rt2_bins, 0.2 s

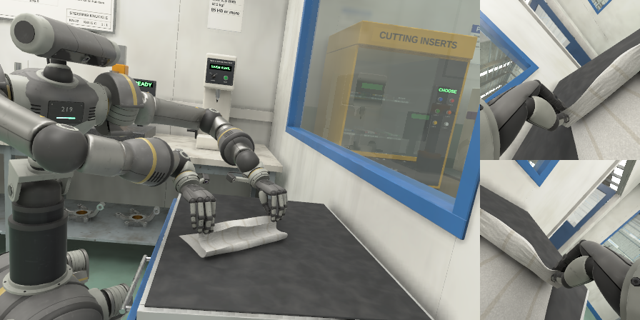R 611 167 58, 41 -9 -91, 88 -20 42, 0, tips 12 32 105, 18 42 105, 4 41 106, -10 38 103, -23 40 92. L 658 374 56, 41 -10 -91, -89 20 -42, 0, tips 12 -30 104, 18 -41 105, 3 -39 106, -10 -38 102, -23 -40 92. Camera 1139 -380 383, -63 75 -20, 75 65 12

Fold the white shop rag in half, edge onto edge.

0 114 131 118 128 128 128 255 128 128 128 128 128 128 128 128 128 128 128 128 128 128 128 114 131 119 128 128 128 255 128 128 128 128 128 128 128 128 128 128 128 128 128 128 128
